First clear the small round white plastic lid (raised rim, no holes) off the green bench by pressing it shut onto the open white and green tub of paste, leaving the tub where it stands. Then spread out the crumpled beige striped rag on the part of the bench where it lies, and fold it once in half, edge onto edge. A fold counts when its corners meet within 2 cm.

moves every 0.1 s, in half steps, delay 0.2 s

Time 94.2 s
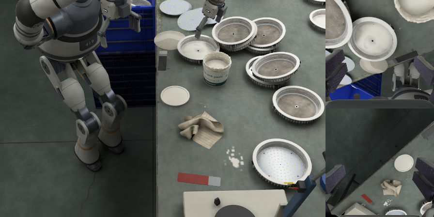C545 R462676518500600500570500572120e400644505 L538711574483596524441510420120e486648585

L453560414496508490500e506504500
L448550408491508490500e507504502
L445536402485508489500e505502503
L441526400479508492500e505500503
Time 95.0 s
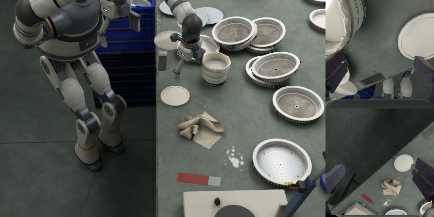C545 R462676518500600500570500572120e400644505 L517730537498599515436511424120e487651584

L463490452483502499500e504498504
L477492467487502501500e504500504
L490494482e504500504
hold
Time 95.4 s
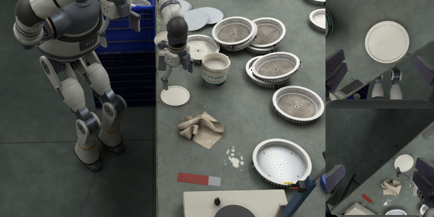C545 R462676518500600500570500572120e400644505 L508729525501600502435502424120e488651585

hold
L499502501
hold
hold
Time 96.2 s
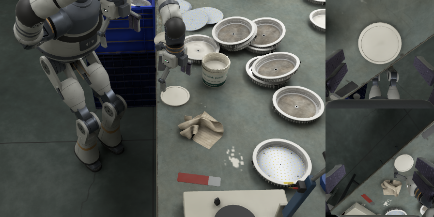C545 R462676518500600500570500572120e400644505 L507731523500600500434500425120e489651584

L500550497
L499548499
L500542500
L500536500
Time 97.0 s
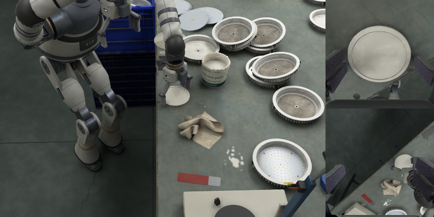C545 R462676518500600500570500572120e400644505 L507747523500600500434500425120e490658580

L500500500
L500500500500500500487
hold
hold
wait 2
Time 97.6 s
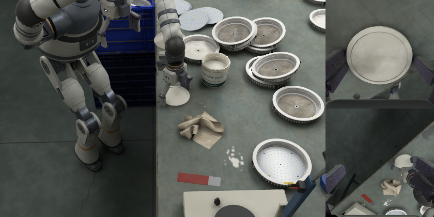C545 R462676518500600500570500572120e400644505 L507747523500600500434500425118e490659580

hold
hold
hold
L501484501
L504464502
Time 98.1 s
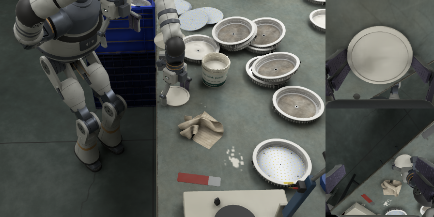C545 R462676518500600500570500572120e400644505 L507747523500600500434500425112e490659580

L510442505
L516430510
L526420517
L535418522
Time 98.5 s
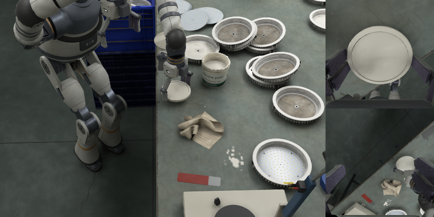C545 R462676518500600500570500572120e400644505 L509736524500600500434500425112e490653584

L545426527
L551442530
L560464538
L568480541
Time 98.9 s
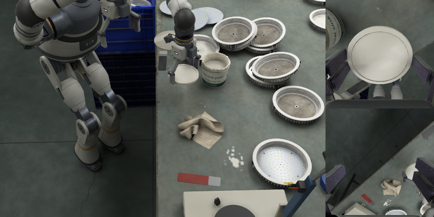C545 R462676518500600500570500572120e400644505 L518721529500600500434500425112e492649590

L574494544e538512531
L578500546
L575502546
L567502540
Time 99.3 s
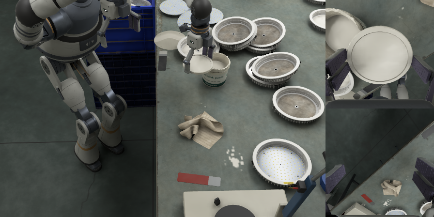C545 R462676518500600500570500572120e400644505 L533719538499600500434500425112e499651596

L557502535
L546502528
L527500516
L510500505
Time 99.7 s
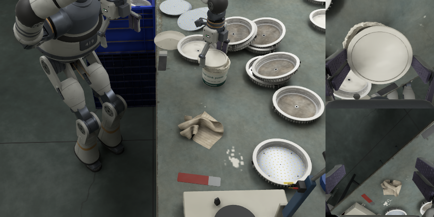C545 R462676518500600500570500572120e400644505 L545719546499600500434500425112e504654599

hold
hold
hold
L500506500
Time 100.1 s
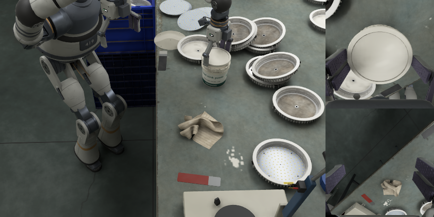C545 R462676518500600500570500572120e400644505 L546719547500600500434500425112e505655599

L500512500
L500516500
L500518500
L500516500
L501512499500500500510
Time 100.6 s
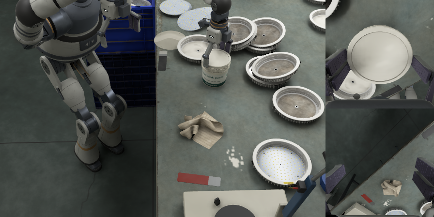C545 R462676518500600500570500572120e400644505 L546721546500600500434500425112e505656599

hold
L500502500
hold
hold
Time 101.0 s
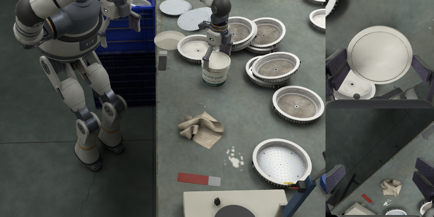C545 R462676518500600500570500572120e400644505 L547723546500600500434500425119e505656599

hold
L500486500
L500474500500500500481
L500470500
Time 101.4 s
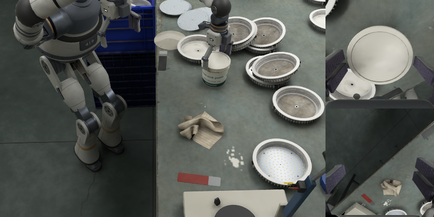C545 R462676518500600500570500572120e400644505 L547723546500600500434500425120e505656599

L500478500500500500460
L500484500500498500460
L500490500500498500460
L500492500500500500460
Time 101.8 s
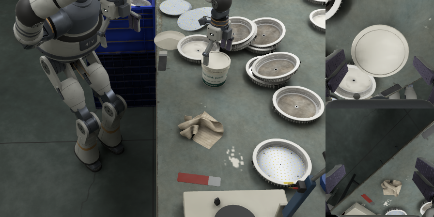C545 R462676518500600500570500572120e400644505 L547718546500600500435500424103e504655599

L500492500500500500460
L500492500500500500466
hold
L500502500
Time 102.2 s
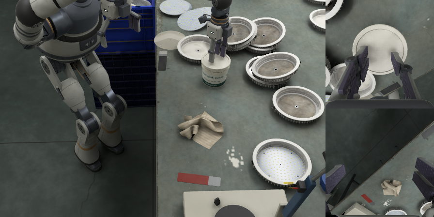C545 R462676518500600500570500572120e400644505 L547716546500600500435500424030e504654599

L500510500
L500514500
L501514499
L500514500
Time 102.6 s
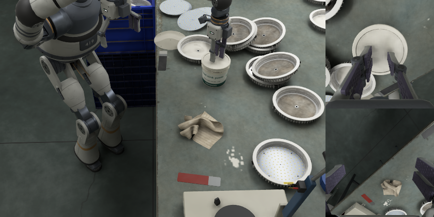C545 R462676518500600500570500572120e400644505 L547718546500600500435500424030e504655599

L500518500
L500522500
L500526500
L500530500
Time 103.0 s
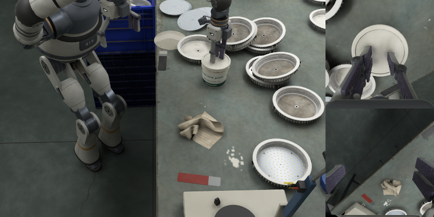C545 R461676518500600500570500572120e400644505 L547718546501600500435500424030e504655599

L500532500
L500534500
L500534500500500503500
hold
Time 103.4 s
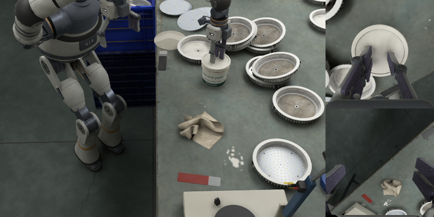C545 R461676518500600500570500572120e400644505 L547718546501600500435501424030e504655599

hold
R513510494503516497493 L500522500
R522520489507534493481 L500508500
R531530483512550489500 L500490500
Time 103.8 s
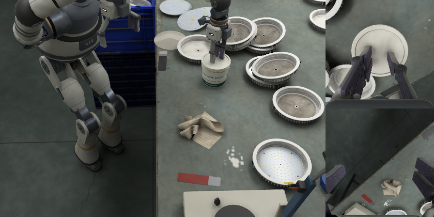C545 R462677518501600501572499569120e400644505 L547718546501600500435500424030e504655599

R535534482513560488469 L499472499
R539538481514566485500 L497458497495502497500
R542542479515572484465e492526473 L496458496489504491500
R542544479517572483500e489530470 L493468495484506485500
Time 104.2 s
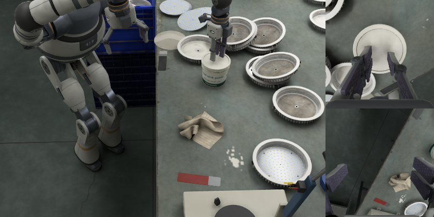C545 R470685513512599508595486528080e399647502 L546712546502600498434499425030e503653599

R542544479517572483490 L489476491478508482503
R540542478515570484500 L486482491474510480500e492456569
R540540478515568484490 L485486492472510477504e519482590
R541542477515570484500 L485486489470512476500e539510602
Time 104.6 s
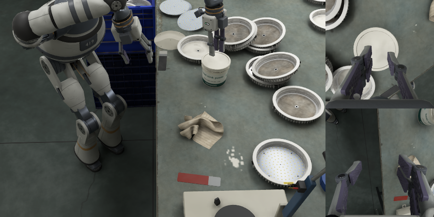C545 R478692509526596509595476482069e397651497 L545708545513598484430498428030e500643610

R542542479516570485491 L485484486469512474506e544528595
R540540478515570484500 L485484486469512474500e536532580
R540542478515570484491 L487486488470512476500e528532568
R540542478515570484500 L487486488470510476500e522530558
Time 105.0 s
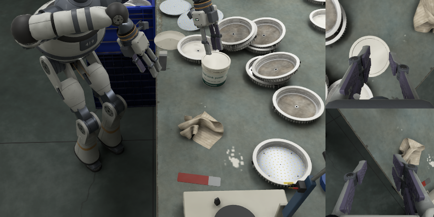C545 R486701505539592503571472435050e397653496 L541704542529588462424496435036e508647629

R540540478514570485490 L487486488470510476503e519530552
R538540477514570485500 L485486489470512476500e520536549
R540542478515568484493 L485486489470512476500e523544544
R541548477514562485500 L486488491473510479500e522548537
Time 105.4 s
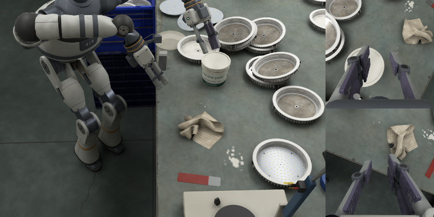C545 R495709500547588491527476407031e401651498 L538701539539571442418497442039e512653640

R541552477511552488500 L489488491477510483500e518544527
R541558480506538492500 L492494494484508488500e515536516
R539558481503522495500 L496494496491504492500e509522510
R535556485
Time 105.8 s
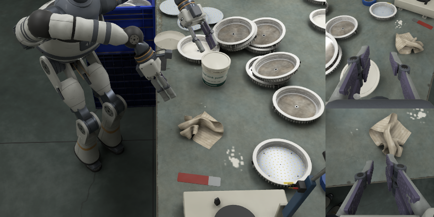C545 R503720495548585480489483402024e410653503 L535699538543555428415499448039e516662646

R525546489500502497497 L500502500499500499500
R514524495499500499500
R506510498
hold
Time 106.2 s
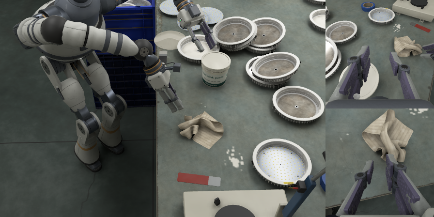C545 R508729493548585479485484402024e417659503 L535698538544553427414500448039e516663647

hold
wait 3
R504508499
R509518495
R515528492
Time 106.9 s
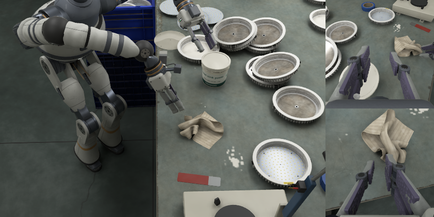C545 R509730493548585478485484402021e417659503 L535698538544553427414500448039e516663647

R516530491
R517530493
R517530493
R513526494
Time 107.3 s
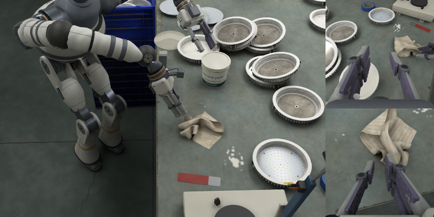C545 R512735491548585479485484402021e421665503 L535699538544553427414500448039e516663647

R510518494
R506510498
hold
hold
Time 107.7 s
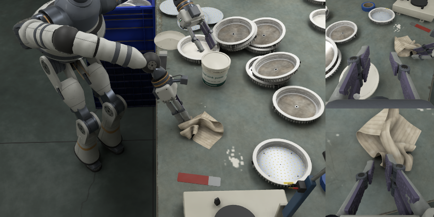C545 R514740490548585479485484402021e423668503 L535699538544553427414500448039e516663647

R500500500500500500479
hold
hold
hold
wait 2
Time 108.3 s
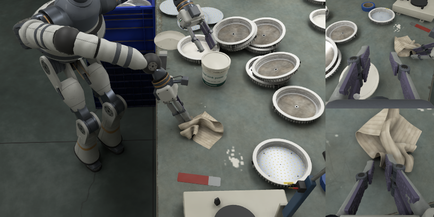C545 R515740490548585479485484402018e423668504 L535699538544553427414500448039e516663647

hold
hold
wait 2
R503476500496498501500
R504452502490496504500
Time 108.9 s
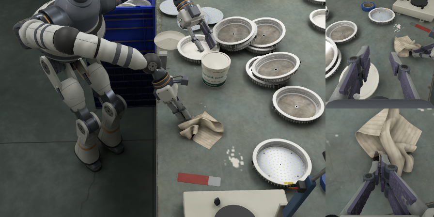C545 R515740490548585479485484402001e423668504 L535699538544553427414500448039e516663647

R507430502483492505500 L499500499
R508422501477490507500 L495500497500498500500e505508493
R513416499470486511500 L489502494499496499500e506510489
R515416502465484512500 L485504492497494497500e508510485
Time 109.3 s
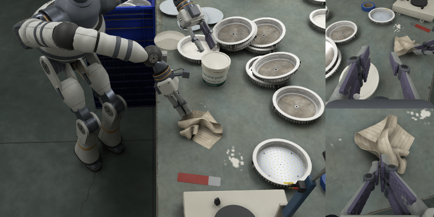C545 R516729490547584473490475404001e423662507 L535699537544553427414500448039e517664646

R520418501461482513500 L479502489497494497500e508508479
R520422501457480514500 L475504484497492497500e509508471
R521426500454480514500 L473506481495490497500e506502465
R523420501454480514500 L470508478495488497500e503494455
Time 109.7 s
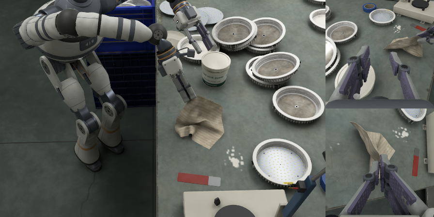C545 R519712491544579458504451413001e427657517 L532699535548551428417500445039e518666642

R523418501458482513500 L464508471495486494500e500488436
R525416502461482513500 L459510459493482493500
R526418499467486511500 L455512449491478492500
R526420499473488508500 L452512443491476492500
